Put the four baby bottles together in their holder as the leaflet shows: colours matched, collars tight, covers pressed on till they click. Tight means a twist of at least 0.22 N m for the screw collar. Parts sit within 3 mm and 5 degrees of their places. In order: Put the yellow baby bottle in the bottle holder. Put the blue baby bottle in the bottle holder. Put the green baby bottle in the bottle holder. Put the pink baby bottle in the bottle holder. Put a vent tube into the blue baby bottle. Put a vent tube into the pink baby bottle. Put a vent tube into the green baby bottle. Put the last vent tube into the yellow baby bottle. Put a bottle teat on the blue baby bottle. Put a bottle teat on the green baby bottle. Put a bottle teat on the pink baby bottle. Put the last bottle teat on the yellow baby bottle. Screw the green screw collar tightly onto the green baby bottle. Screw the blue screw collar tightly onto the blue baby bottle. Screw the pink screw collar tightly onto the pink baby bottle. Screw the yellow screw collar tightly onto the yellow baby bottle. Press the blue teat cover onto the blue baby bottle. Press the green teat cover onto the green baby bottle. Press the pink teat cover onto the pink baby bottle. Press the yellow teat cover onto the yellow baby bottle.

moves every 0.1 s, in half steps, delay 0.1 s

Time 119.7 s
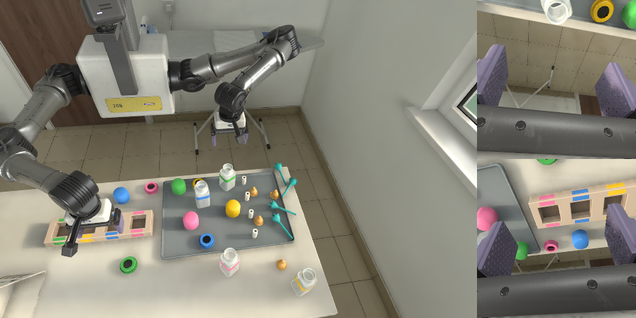C549 R418677333500600500401500486094e351647376 L504668413500600500401500485094e549612480

hold
R500496500 L500496500
R500486500e500486500 L500486500e500486500
R500472500e500472500 L500472500e500472500
R500460500e500460500 L500460500e500460500
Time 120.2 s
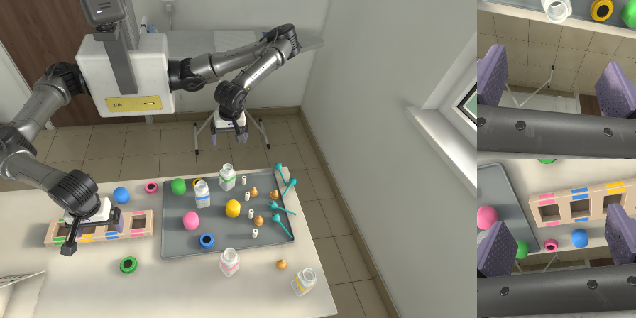C549 R418675333500600501401500486094e351646376 L504666413500600500401500485094e549611480

R500450500e500454500 L500452500e498456501
R500448500e503452501 L500450500e498454501
R500450500e503454501 L500452500e498456501
R500460500e500460500 L500458500e500458500
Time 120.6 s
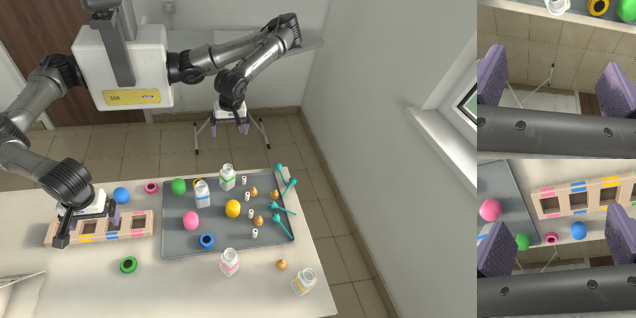C549 R418665333500600500401500486094e351637376 L504657413500600500401500486094e549603481

R500460500e500458500 L500458500e500458500
R500460500e500458500 L500458500e500458500
R499460498e500460500 L500460500e500460500
R500460500e500460500 L500460500e500460500
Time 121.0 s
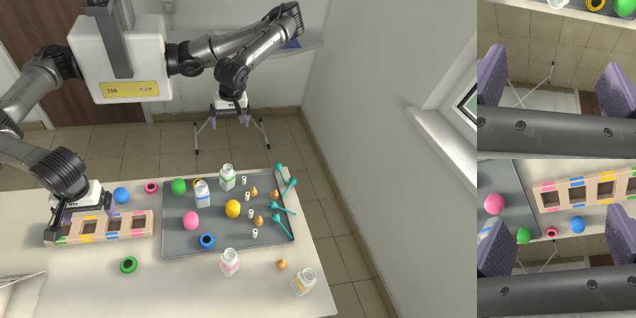C549 R418657333500600500401500486094e351628376 L504648413500600500401500486094e549594481

R500460500e500460500 L500462500e502460499
R500456500e500456500 L500456500e500456500
R500458500e500458500 L500458500e500456500
R500458500e500458500 L500458500e500456500
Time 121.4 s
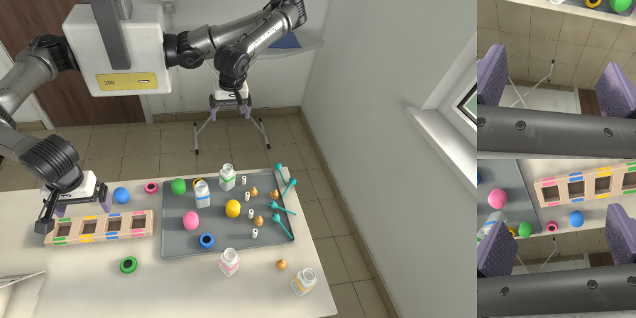C549 R418648332500600500401500486094e351620376 L504639413500600500401500486094e549585481

R500462500e500458500 L500462500e502458499
R500468500e497462499 L500468500e502462496
R500482500 L500482500e501476497
hold
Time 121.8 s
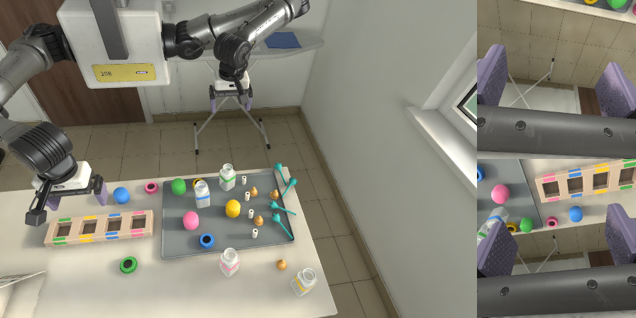C549 R418641332500600500401500486094e351611376 L504632413500600500401500485094e549577480

hold
L500498500
hold
hold
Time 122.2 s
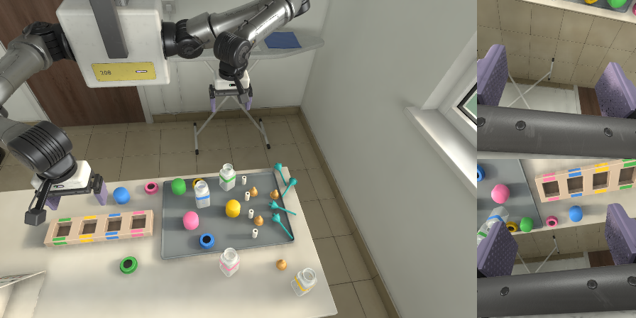C549 R418641332500600500401500486094e351610376 L504632413500600500401500485094e549576480

B500502502
B500507508
B500515517
B500524527
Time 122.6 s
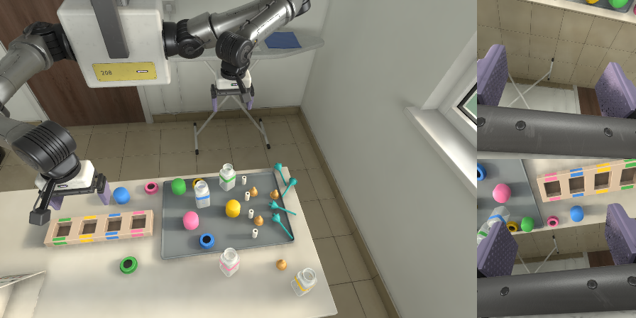C549 R421641333500600500401500484094e352610376 L506632415500600500401500484094e550575482

B501533536
B502541545
B503548552
B505555558
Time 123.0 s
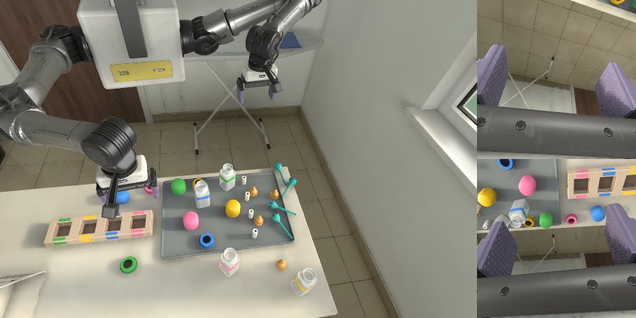C549 R453641337500600500404500473094e376610373 L528632428500600500404500473094e563575497

B509560564
B513564569
B516567573
B520569575
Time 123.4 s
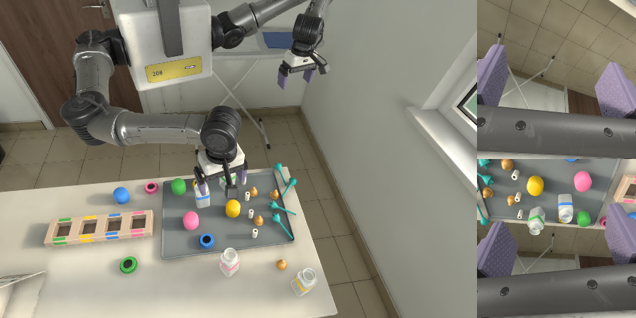C549 R507640350500600500410500456094e422610371 L564632453500600500410500456094e583576527

B524570576
B528568576
B531564574
B533560572
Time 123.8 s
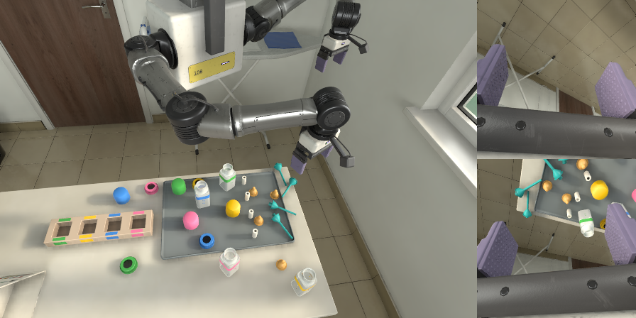C549 R567641371500600500422500437094e480610374 L600632484500600500422500437094e603576561

B534555569
B535549564
B533542558
B530536551
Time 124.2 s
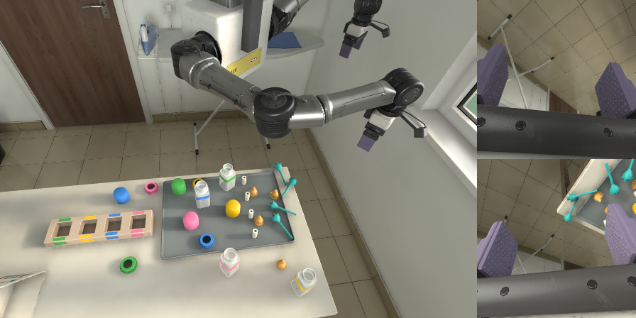C549 R616641395499600500436500423094e531610382 L627631512500600500436500423094e615576590

B526529543
B522522535
B517516526
B511510517
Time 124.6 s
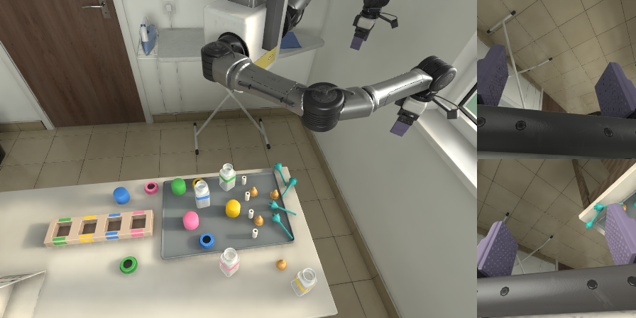C549 R644640411500600500445500416094e563610389 L640631529500600500445500416094e619576606

B505504508
hold
hold
hold
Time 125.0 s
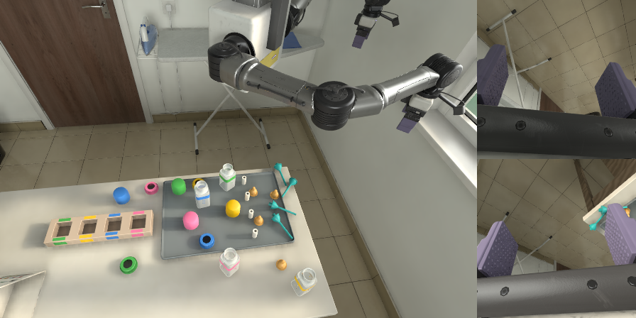C549 R648641414499600500447500415094e571610391 L642632532500600500447500415094e620576610

hold
hold
hold
hold
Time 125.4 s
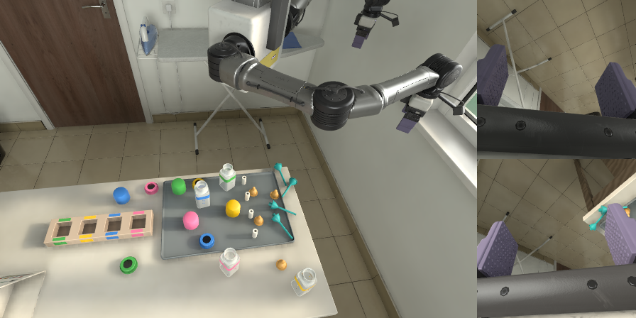C549 R648641414500600500447500415094e571610391 L642632532500600500447500415094e620575610

hold
R500502504504504500500
R501506506511508498500
R502510511515512498500e493506492
R502512515521514497500e491508489
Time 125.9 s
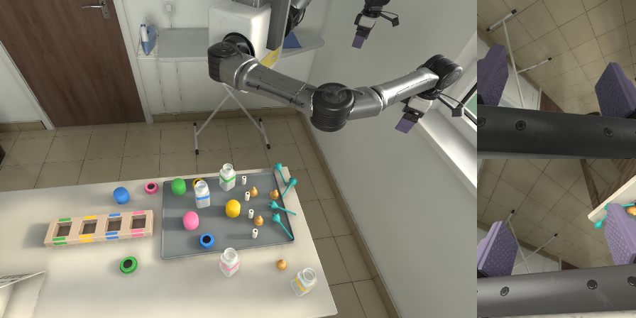C549 R648641415500600505444504417094e571611391 L642632532500600500447500415094e620575610

R503512521526520496500e491514489
R505512523533524496500e486520485
R504510526538530498500e487522482
R507506526545536501500e481520481
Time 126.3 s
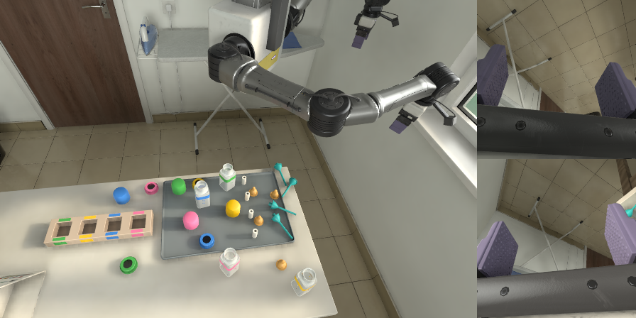C549 R649644420505597525433521429094e569614389 L642631532500600500447500415094e620576610

R509506530549540503500e482528483
R508496528555544506500e478526478
R511490526562550509500e474530476
R513482518568554515500e471532475
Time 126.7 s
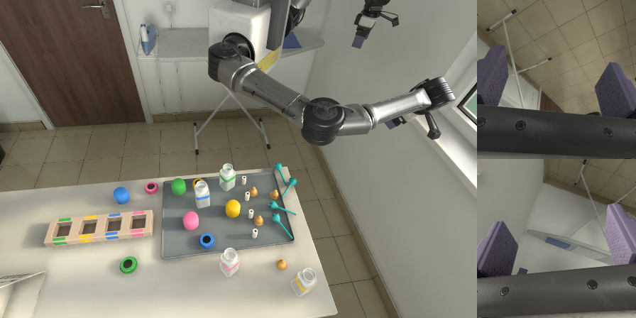C549 R650644426514582555415538464094e565619385 L642632532500600500447500415094e620576610

R515472510573558521500e472538477
R520466498579560527500e467536476
R521462485585560533500e465540477
R523460465592562540500e462542476
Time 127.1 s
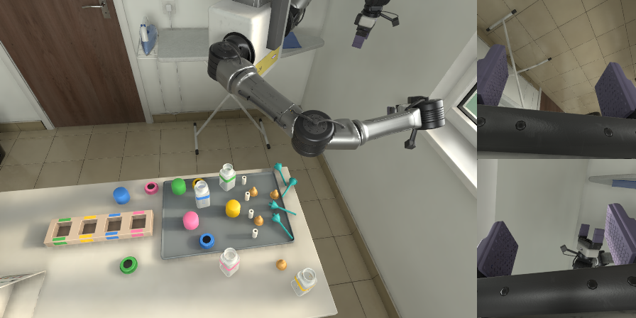C549 R654638427532549581406526521094e559625380 L642632532500600500447500415094e620575610

R525458445598562546500e459538475
R526462423603560550500e455536476
R523468402609558553500e453540477
R519482381616556556500e450544479
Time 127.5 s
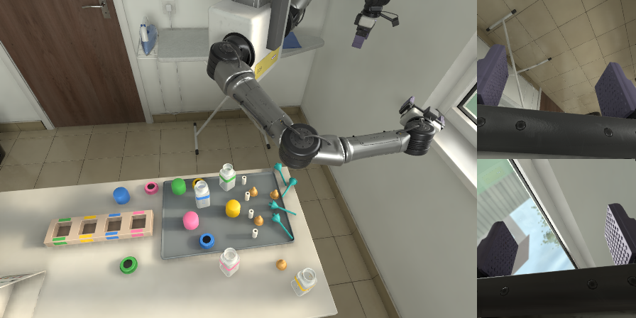C549 R659630414560506580426465558094e551633375 L642632532500600500447500415094e620576610

R513500363621552558500e448540480
R506520351626550557500
R494540343629548555500
R482562338633548553500
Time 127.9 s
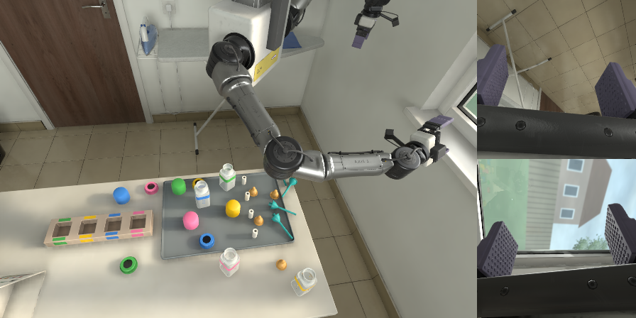C549 R661631386588481544472405516094e541641370 L642632532500600500447500415094e620576610

R468584342635546549500
R454602350637546546500
R439618364636548544500
R425630384634548540500
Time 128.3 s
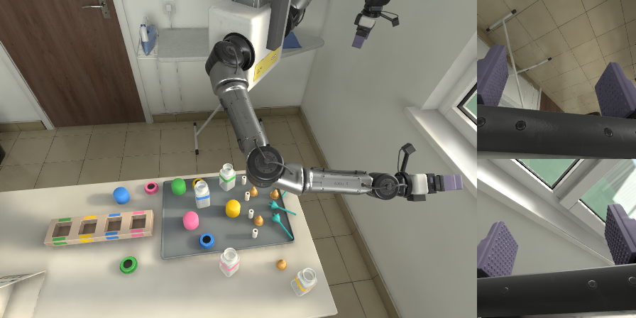C549 R654649355600496499496427432094e529648367 L642632532500600500447500415094e620576610

R412638401633552539500
R400632416622554539500
R396612425601554539500
R394586433580552543500
